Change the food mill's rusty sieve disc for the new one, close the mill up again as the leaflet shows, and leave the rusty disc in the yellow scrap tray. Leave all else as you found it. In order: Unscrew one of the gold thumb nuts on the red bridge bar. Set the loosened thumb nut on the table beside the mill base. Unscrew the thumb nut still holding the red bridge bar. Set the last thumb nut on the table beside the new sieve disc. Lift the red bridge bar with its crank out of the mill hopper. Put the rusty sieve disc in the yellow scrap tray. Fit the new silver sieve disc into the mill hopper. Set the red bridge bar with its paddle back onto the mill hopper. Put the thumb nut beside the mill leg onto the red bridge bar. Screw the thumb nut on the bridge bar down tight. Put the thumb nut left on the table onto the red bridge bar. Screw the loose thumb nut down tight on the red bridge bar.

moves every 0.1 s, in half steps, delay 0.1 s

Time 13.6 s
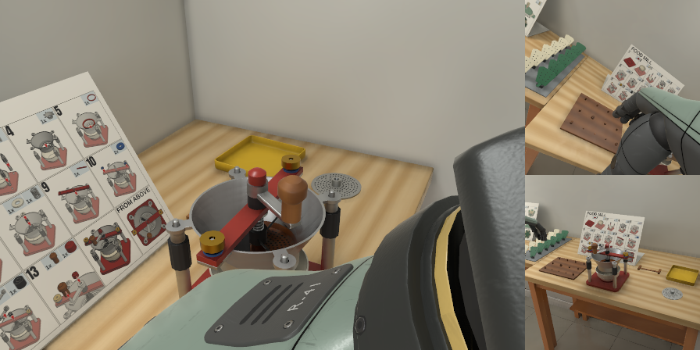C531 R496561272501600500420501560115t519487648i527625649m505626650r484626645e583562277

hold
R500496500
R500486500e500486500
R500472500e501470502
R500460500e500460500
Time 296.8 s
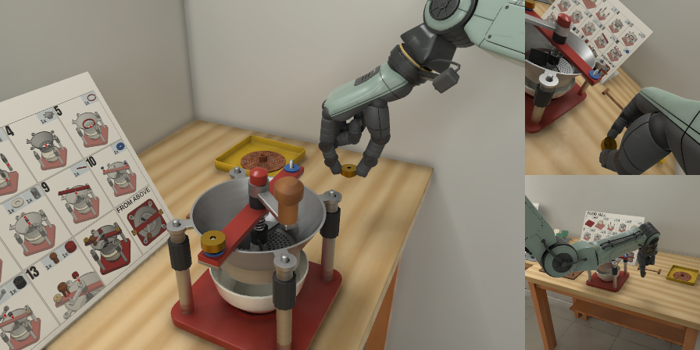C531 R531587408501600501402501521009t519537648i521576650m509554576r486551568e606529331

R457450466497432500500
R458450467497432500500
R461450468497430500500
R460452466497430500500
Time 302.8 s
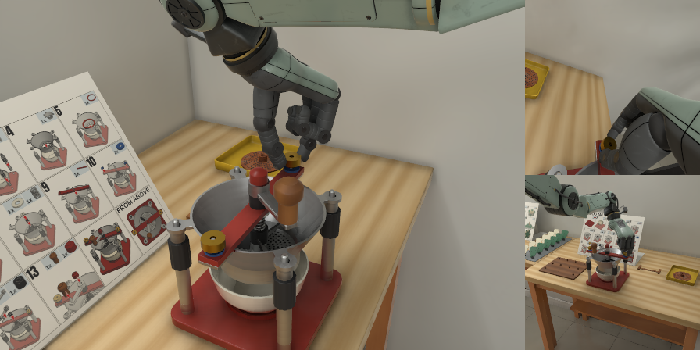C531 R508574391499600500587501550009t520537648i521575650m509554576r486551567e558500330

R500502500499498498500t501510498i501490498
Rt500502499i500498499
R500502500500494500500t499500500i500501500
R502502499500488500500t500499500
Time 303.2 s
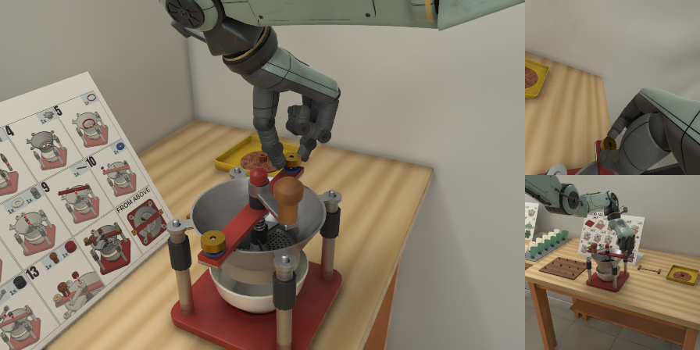C531 R508574391500600500586500550010t520535649i521576650m509554576r486551567e557499331

R500502500500474500500i500501500
R500502500500460500500t500499500i500501500
R500500500500448500500t500497500i500504500
R500498500501442502500t499495500i499506500m500499505r500498504
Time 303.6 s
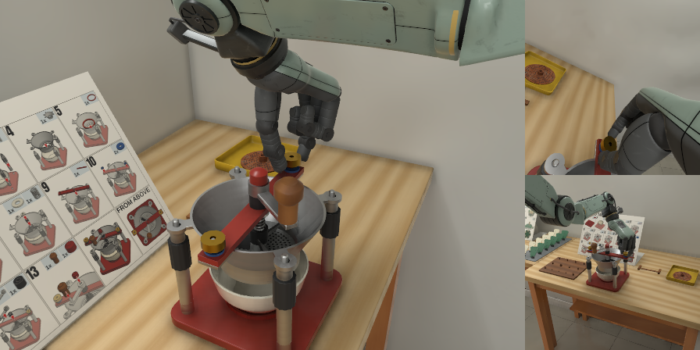C531 R508574390500600499572501569013t520534649i521578650m509554576r486551567e563507327

R500500500501438502500m500500507r500497507
R500500500501430502500i499502500m500500507r500497508
R500500500501424502500t500500499m500500503r500499507
R500500500501424502500t500501500i500499500m499500503r500500505
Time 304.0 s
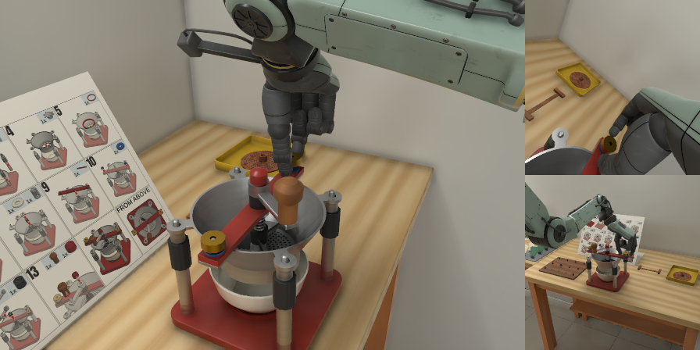C531 R509574390500600499530501595020t520529649i520583650m509553583r487548575e576521320

R501498502501426502500
R501498502500430503500m500500503r500500502
R500500500500432503500m500500503
R498500501500434503500
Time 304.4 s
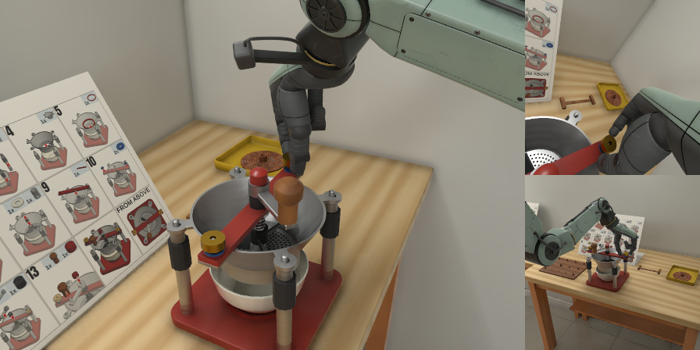C531 R509574390501600499475501597018t520530649i520583650m508553586r486548579e590529316

R500498503500438503500m500500502
R500498503501440502500m500500502
R500498503501438502500
R501500502498438501500
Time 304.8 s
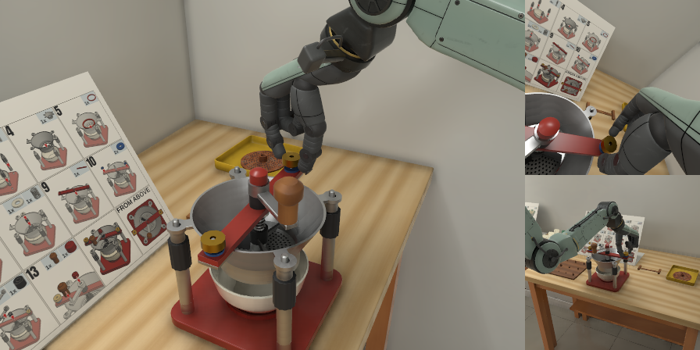C531 R509574391501600500433501574018t520530649i520583650m508553588r487548580e597531317

R501500502498440501500m500500501
R498498501498440501500
R498498501498438501500
R500498500498434501500
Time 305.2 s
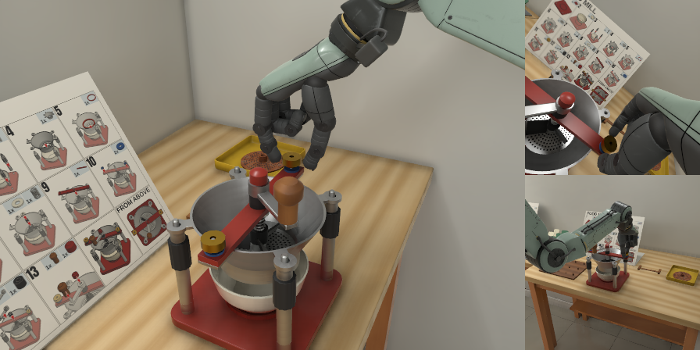C531 R509574391501600500407501536018t520530649i520582650m508553589r487548580e598530322

R500498500498432501500
R500498500498432501500
R498498501497430500500
R500498503497428500500
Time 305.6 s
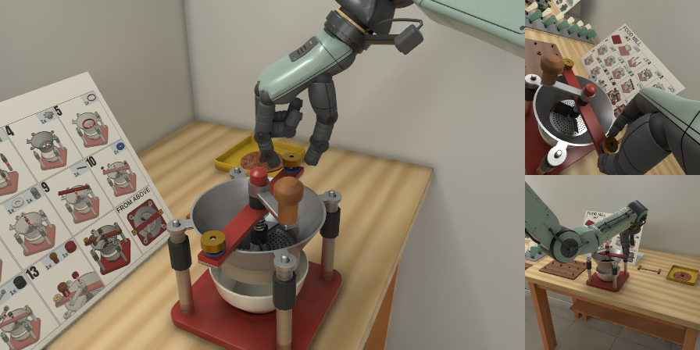C531 R509574391501600501401501484018t520530649i520582650m508553589r486548580e594524333

R500498503497428500500
R501498502500438500500
R500498500500448500500
R500498500499452498500
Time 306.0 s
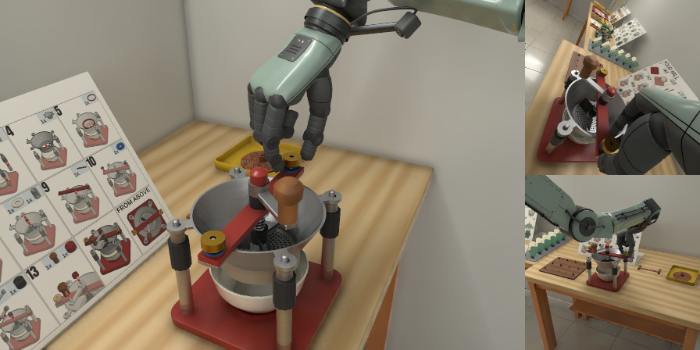C531 R509574391500600501421501438018t520530649i520582650m508553589r486548580e585512346

R500496500499458498500
R500498500499466498500
R500500500500472500500
R500498500500476500500
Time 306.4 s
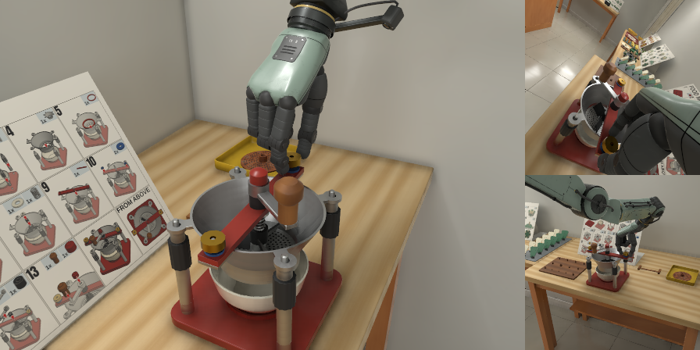C531 R509574391500600501443501418018t520530649i520582650m508553589r486548580e576498354

hold
hold
R502500499500500500500
hold
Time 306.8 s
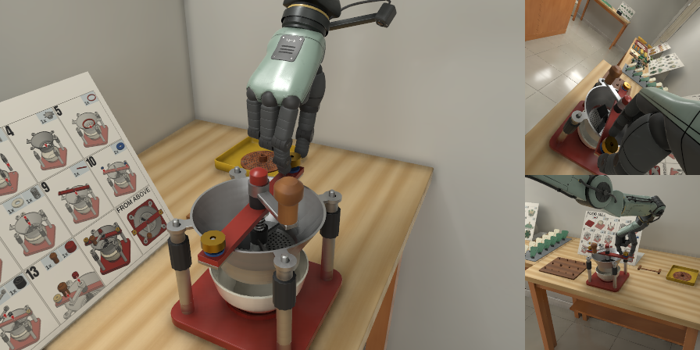C531 R509574391500600501450501413018t520530649i520582650m508553589r486548580e572490358

hold
R498500501t500503500i500497500
Rt500505500i501495500
R500500500500502500500t500505500i501494500
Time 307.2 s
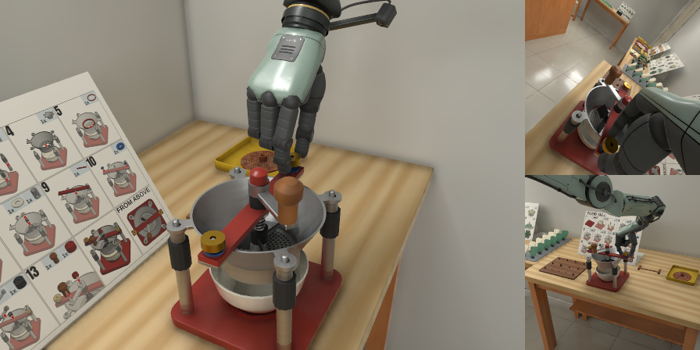C531 R509574391500600501450501413016t520532649i520581650m508553589r486548580e572490358

Rt500505500i501494500
R502500499500504500500t500504500i500497500
R500498500500510500500t500504499i500495499m500500499r500500499
R500500500500520500500t501509497i501490497m500500496r500500497
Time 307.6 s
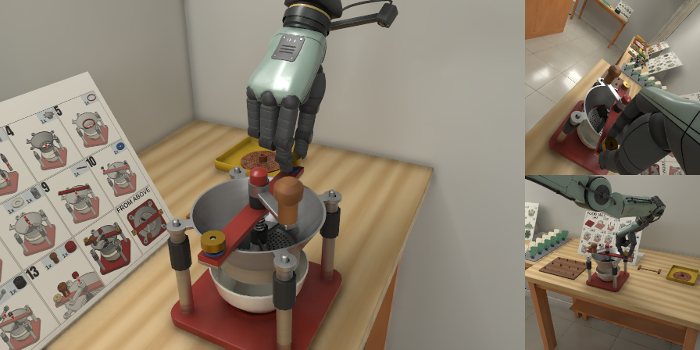C531 R509574391500600501448501415011t520535649i521577651m508553589r486548580e573492357

R500500500500530500500t501513496i502486496r500500496
R500500500500538500500m500500496
R500498500500546500500t501515496i502485495m500500496r500500496
R500498500500550500500t502515496m500500496
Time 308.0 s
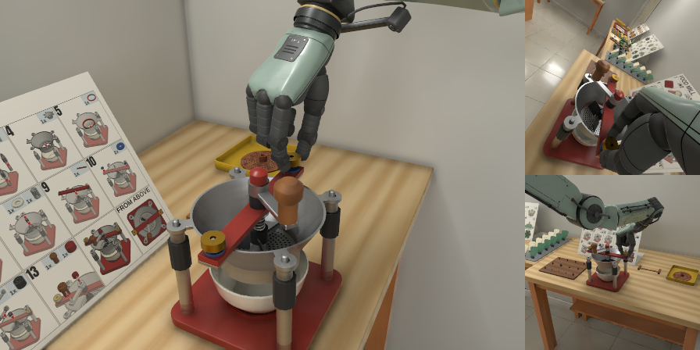C531 R509574391501600500428501430009t519536648i521576650m508553585r487548576e580504351

R500500500501556502500t502516496m500500496r500500497
R500500500501564502500i502485496m500500496r500501497
R501500502500570500500m500500496r500501497
R501500502500570500500m500500497r500501497
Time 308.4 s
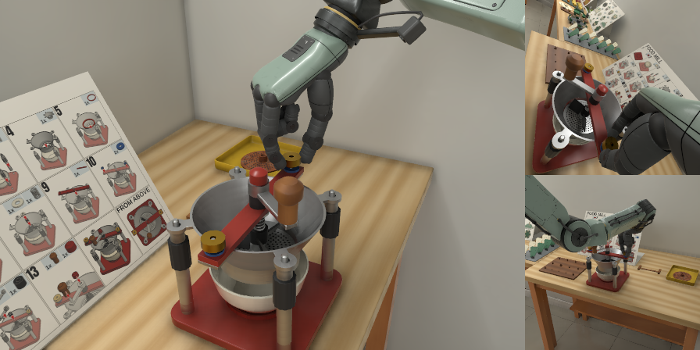C531 R509574391501600500405501470008t519537649i521576650m508553580r486549571e589518340

R500500500501570502500t502514496m500501497r500501497
R498500501503568500500
R500500503502566499500
R501500502500562500500i503484495r500502499
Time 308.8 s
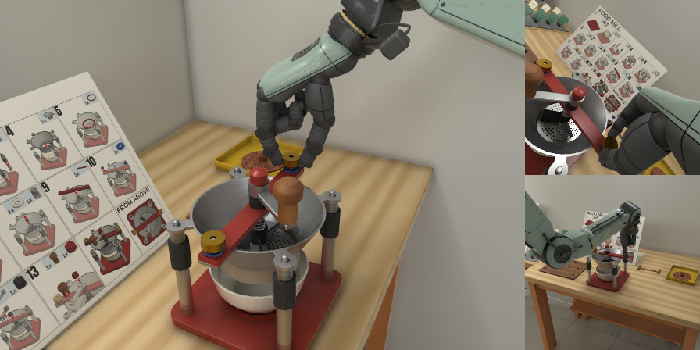C531 R509574391501600500403501522009t521537649i521576650m508554576r486550568e596527327

R501500502500560500500
R501500502502560499500
R503500500502560499500
R503500500500560500500
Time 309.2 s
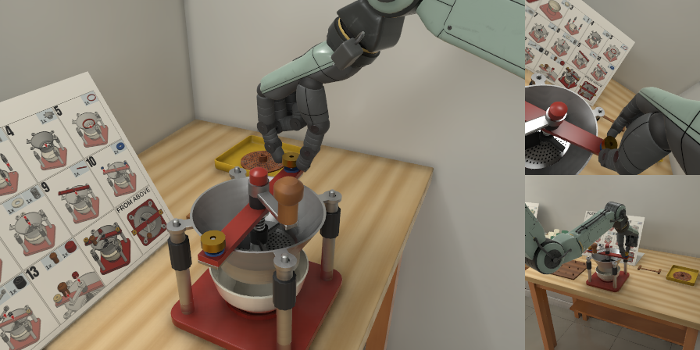C531 R509574391501600499423501564009t521537649i522576650m508554576r486552567e598531319

R503500500500560500500
R503500500502562499500
R503500500502564499500
R503500500500564497500
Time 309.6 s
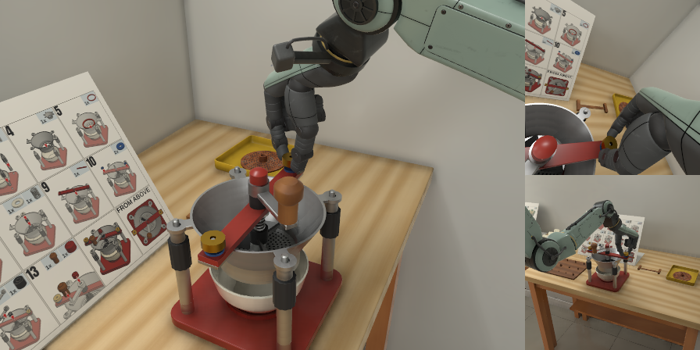C531 R509574390499600499461501592009t521537649i522576650m508554576r486552567e595531316

R501502502500566497500t499515496
R503502500500570497500
R503500500500572500500
R503502500500576500500
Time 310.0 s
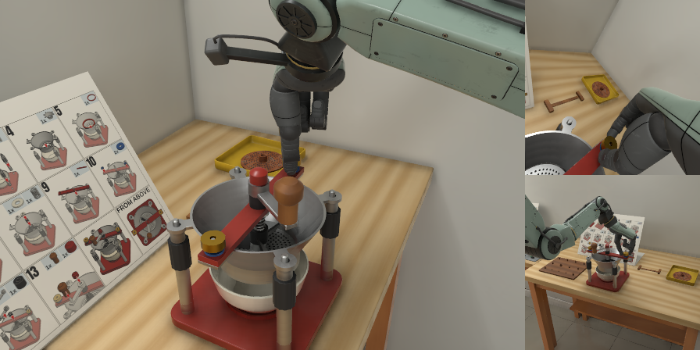C531 R508574390499600499513501599009t521536649i522576650m508554576r486552567e585526317

R503502500499574498500
R503500500499568498500
R503500500499560498500
R503500500499556498500
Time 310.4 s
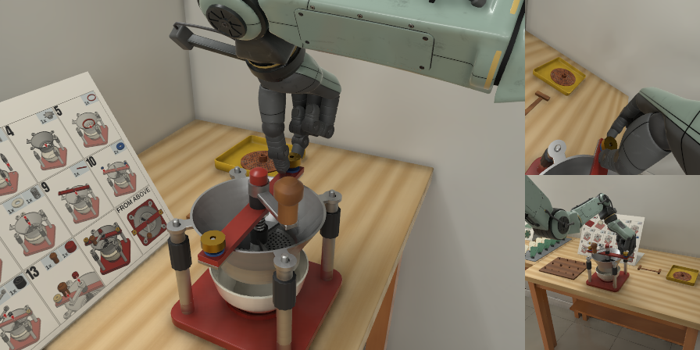C531 R508574391499600500562501578009t520536649i522575650m508554576r486552567e571516322

R503500500499552498500
R504502499499544498500
R503500497497526500500
R503500497497508500500
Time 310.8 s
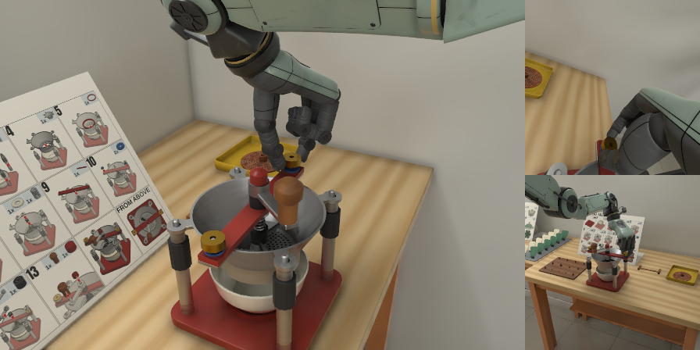C531 R508574391499600501586500551010t520536649i522575650m508554576r486552567e559502329

hold
hold
Rt501513497i501490497
R502502499t500504499i500496499
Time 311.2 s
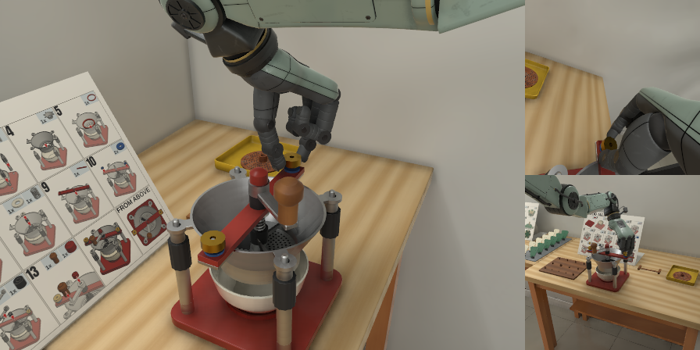C531 R508574391500600500587500550010t520535649i522575650m508554576r486552567e558499330

R502502499498494501500t500499500i500501500
R502500499498488501500
R500502497500474500500i500501500
R499502498500460500500t499500500i500501500
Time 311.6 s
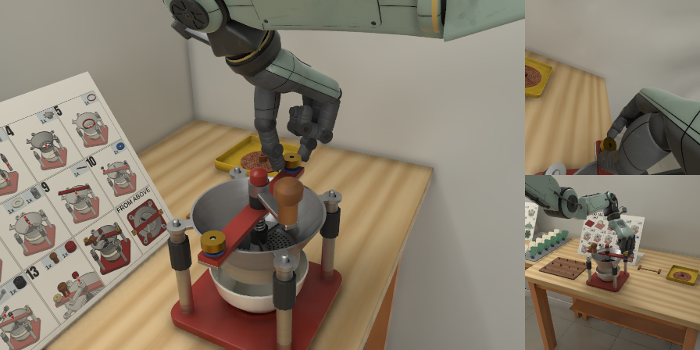C531 R509574391499600500583501555013t521533649i522576650m508554576r486552567e559501330

R499502498500448500500t500498500i500503500
R499500498501440502500t499495500i499505500m500499504r500498503
R500500500500434503500t500496499m500500507r500497507
R500500500500428500500t500498499i499503500m500500507r500497508
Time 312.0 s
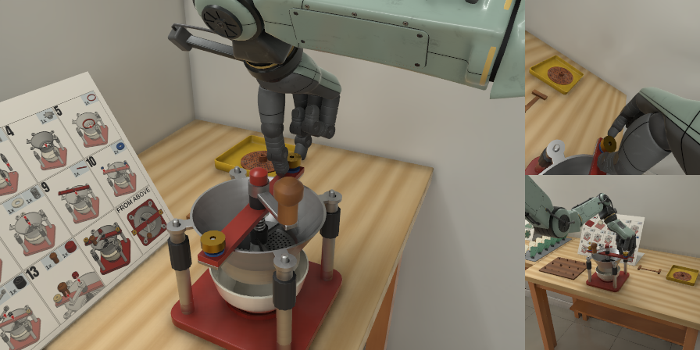C531 R509574390500600499554501584017t520530649i521580650m508553578r487551569e570515323

R500500500500424500500i499501500m499500507r500499507
R498500501500424503500t499501500m500500503r500500505
R498502501500426503500m500500503r500500504
R500500500501430502500t500501500m500500503
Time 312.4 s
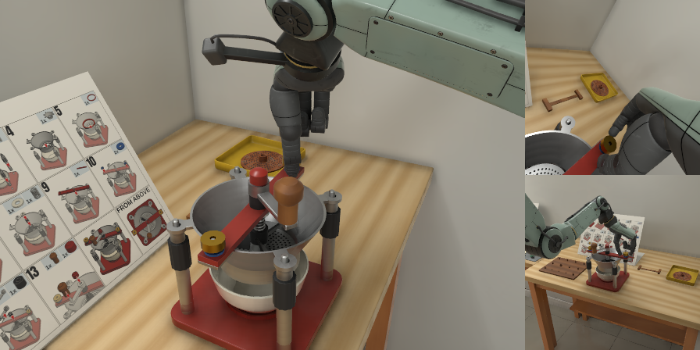C531 R509574390501600499500501600019t519530649i520582650m508553585r487549578e584526317

R500500500500432503500
R498500501500434503500
R498500501500438503500m500499502
R498500501500438503500
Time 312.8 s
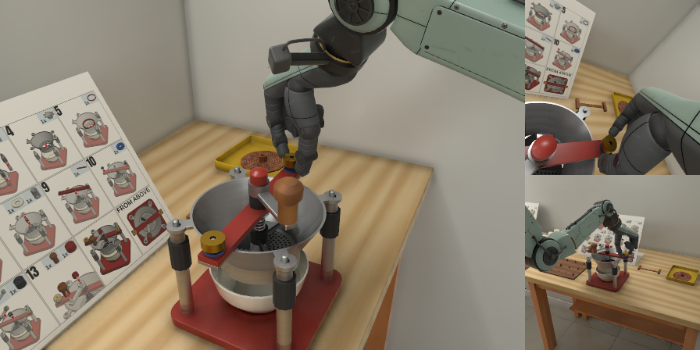C531 R509574390502600499451501587018t520530649i520582650m508553588r487548580e594530316

R498498501500438503500m500500501
R500498503500440503500
R500500503498440501500
R498500501497440503500
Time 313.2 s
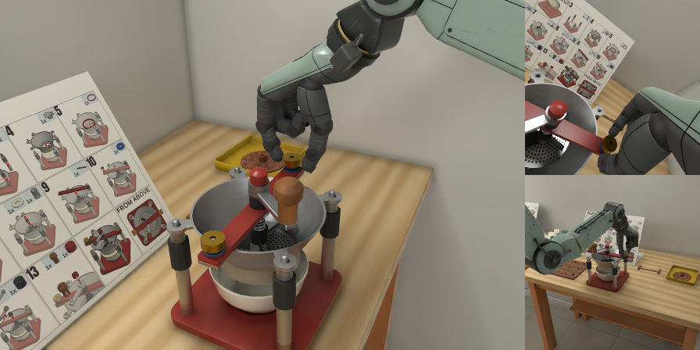C531 R509574391502600500417501556018t520530649i520582650m508552589r487548580e598531319

R498498501497438503500
R500498500498436501500
R498498501498434501500
R500498503498432501500
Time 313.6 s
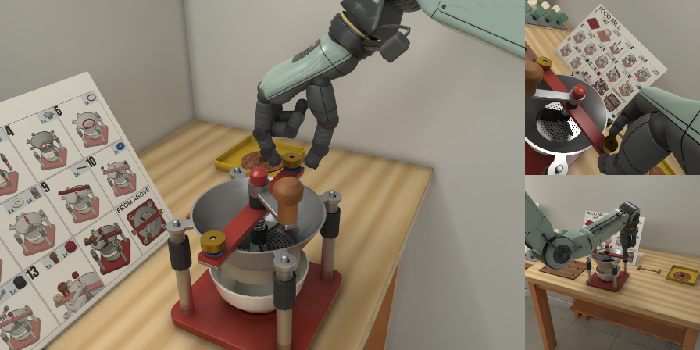C531 R509575391501600501401501510018t520530648i520582650m508553589r487548580e596528327

R500498503498430501500
R498498501497428500500
R497496500497430500500
R498496501498440501500
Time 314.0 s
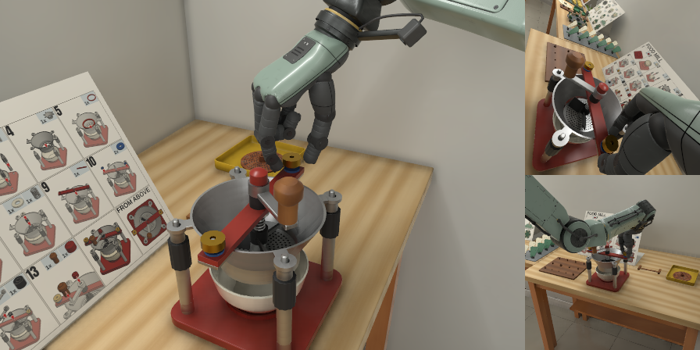C531 R509575391501600501409501458018t520530648i520582650m508553589r487548580e589518340

R500498500498448501500
R500498500499452498500
R500498500499460498500
R498498501500468500500
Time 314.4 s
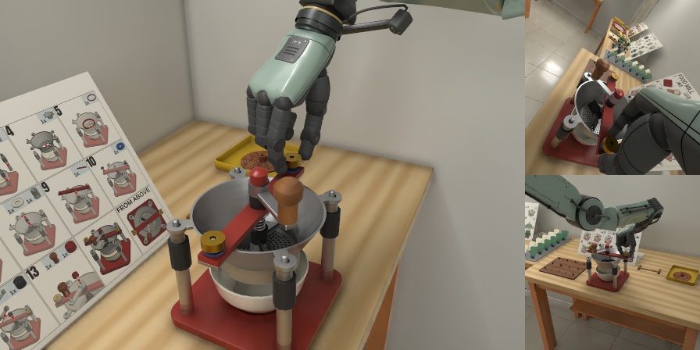C531 R509575391500600501433501426018t520530648i520582650m508553589r487548580e580505351

R500498500500472500500
R500498500499476498500
R500498497499484498500
hold
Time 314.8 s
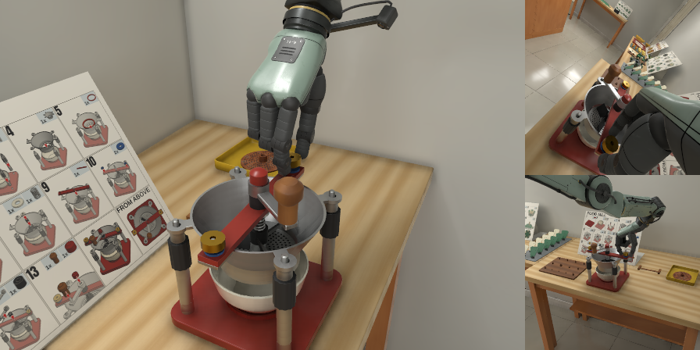C531 R509574391500600500450500414018t520530648i520582650m508553589r487548580e573491358

hold
hold
Rt500502500i500496500
R498500501t500504500i501495500
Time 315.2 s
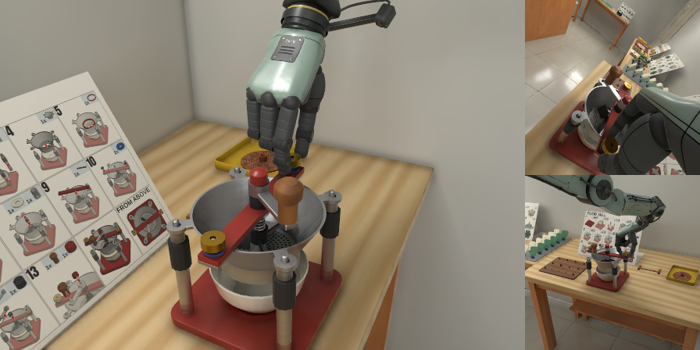C531 R509574391501600500451500413018t520530648i520582650m508553589r487548580e572489358

R498500501500502500500t500504500i501494500
Rt500504500i501494500
R502500499500506500500t500504500i499500500
R502500499500510500500t500501500
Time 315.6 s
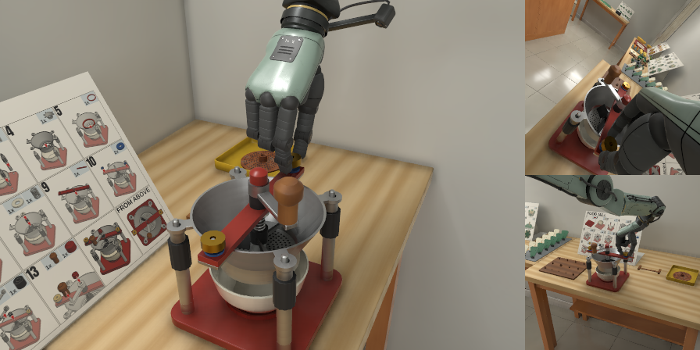C531 R508574391501600500449500414011t520534649i521577651m508553590r487548580e572489358

R501500502500520500500t500504499i501492498m500500499r500500499
R500500500500528500500t501509497i502486496m500499496r500500497
R502500499501536502500t501513496i503482495r500500496
R502500499501544502500m500500496
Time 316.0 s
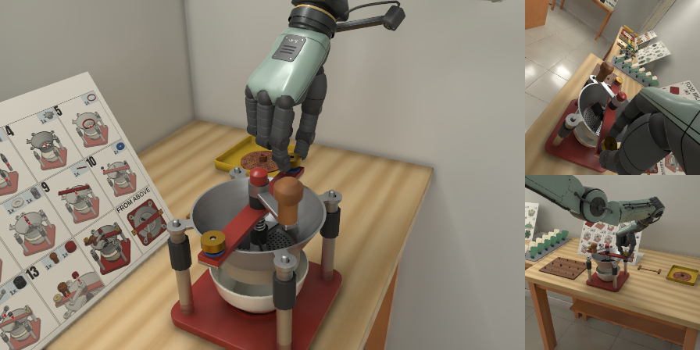C531 R508574391501600500435501424009t519536648i521575650m508552587r487549578e577499354

R503500500500550500500t502514496m500500496r500500497
R501500502500554500500m500500496r500500497
R501500502500562500500t504514497m500500496r500500497
R501500502500572500500m500500496r500501497
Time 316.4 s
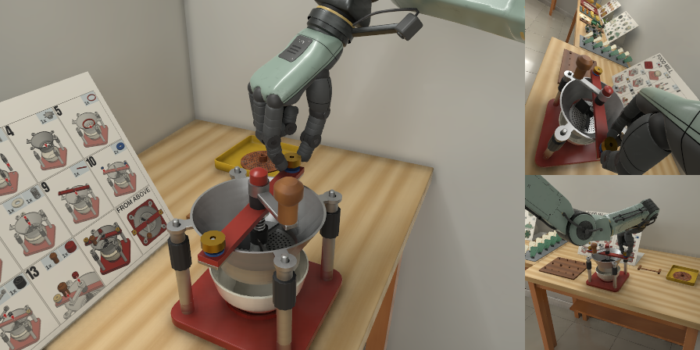C531 R509574391501600500411501455008t518536648i521575650m508552582r487549573e586514344

R501500502501574502500
R503500500503572500500m500500496r500501497
R503502500502568499500
R501502502500566500500t503513496m500501498r500501497
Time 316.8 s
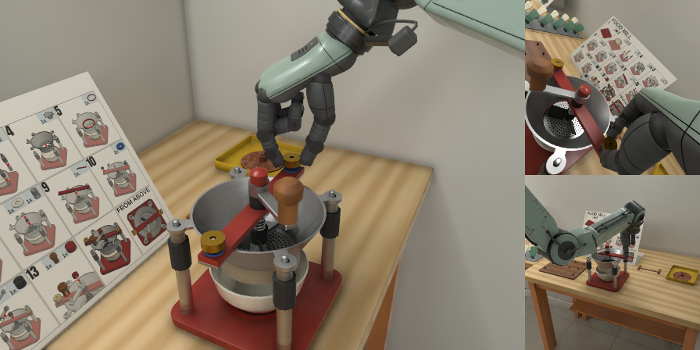C531 R509574391501600499400501509008t519537648i521575650m508552578r487550570e595526330

R503502500502564499500
R502502499502562499500
R502500499502562499500m500501499r500501499
R502500499502560499500
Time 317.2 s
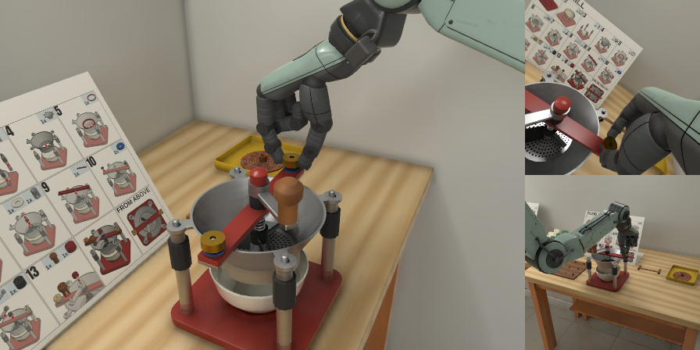C531 R509574391500600499417501555008t519537648i521575650m508553576r486551568e598530321

R500502500502560499500
R503502500502560499500
R503500500502560499500
R500502500500562497500
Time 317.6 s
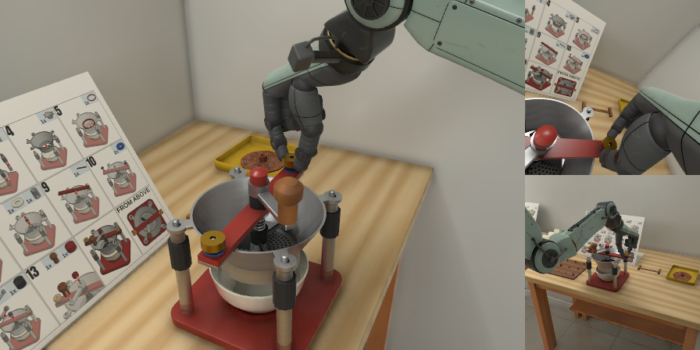C531 R509574391499600499450500587009t520537648i521575650m508554576r486551567e597531316

R500500500500564497500
R502500499500566497500
R502500499500570497500
R500500500500574497500
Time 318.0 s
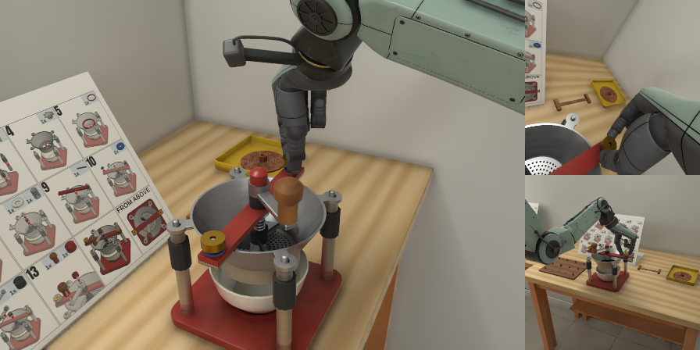C531 R509574390499600499498501600009t520537648i521575650m508554576r486551567e589528316

R501500502500576497500
R500500500499576498500
R500500500499570498500
R500500500499564498500
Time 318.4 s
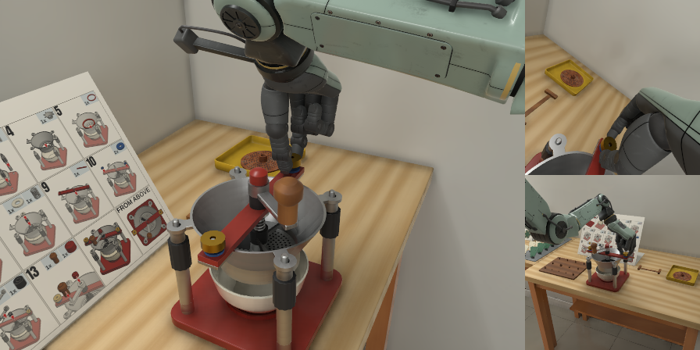C531 R509574391499600499553501585009t520536648i521574650m508554576r486551567e574518321

R500500500500558500500
R500500500500552500500
R500498500499536498500
R500498500499516498500
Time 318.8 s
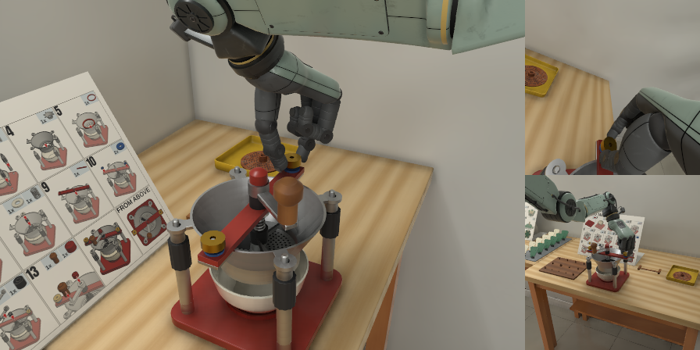C531 R508574391499600500583501555009t519536648i521574650m508554576r486551567e561504328

Rt504514496
hold
hold
Rt501507498i501493498
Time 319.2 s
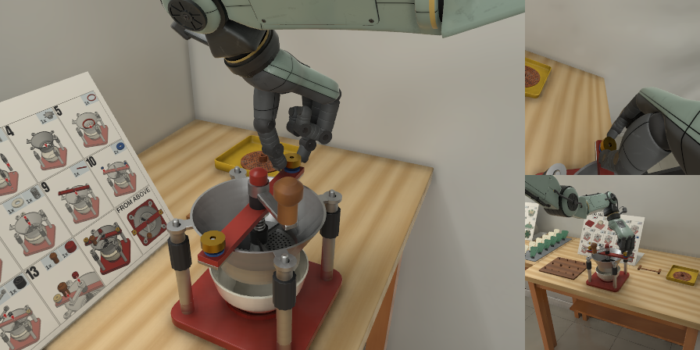C531 R508574390500600500585500552009t520536648i521574650m508554576r486551567e558500330

R500500500500498500500t499500500i500500501
R500500500500496500500t499500500i500501500
R500500500500490500500t499500500
R502500499500476500500t500499500i500500499
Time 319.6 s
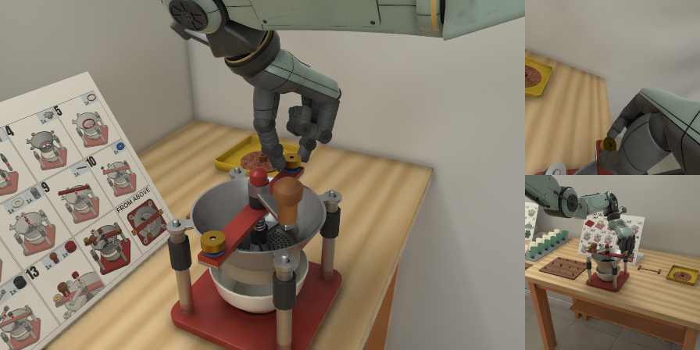C531 R508574391500600500584500554012t520534649i521576651m508554576r486551567e559501330

R502500499500460500500i500501500
R500500500500446500500t499495500i499505500m500500501r500500501
R500500500501438502500t500495500i499507500m500499506r500498506
R502502499501434502500m500498509r500497508
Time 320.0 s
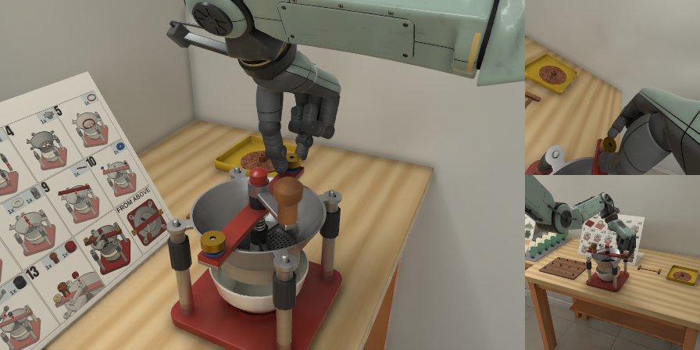C531 R508574391500600499561501579016t519531649i521579650m508554576r486551568e567512324

R503502500500428500500t500499500i499502500m500498509r500497508
R500502500500424500500t500501500m500500503r500499506
R500500500500424503500i500499500m500500503r500500504
R501500502500426503500m500500503
